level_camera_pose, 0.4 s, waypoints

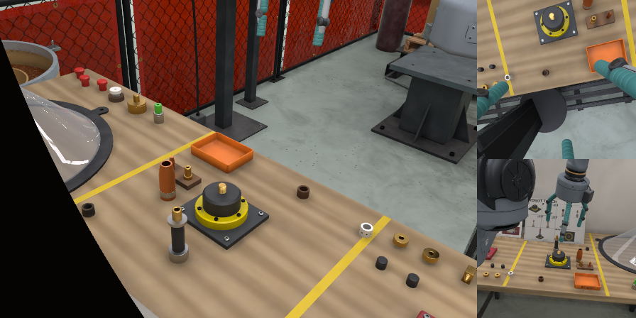R 123 262 810, -8 97 -25, -98 -2 22, 128. Base. Camera 558, 2 55 84, 100 -4 0
R531565453492597475402498522128 B500500500

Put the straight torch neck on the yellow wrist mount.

R531589453
